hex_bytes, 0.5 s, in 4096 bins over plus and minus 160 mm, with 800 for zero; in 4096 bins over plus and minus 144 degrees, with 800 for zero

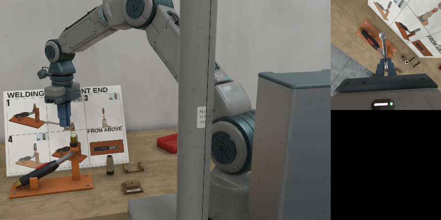R -312 363 1093, 0 100 0, 45 0 89, 8. Base. Camera 1373, 0 28 96, 100 -1 0

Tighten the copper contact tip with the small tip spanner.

7F08748008007FF904FFF800800800
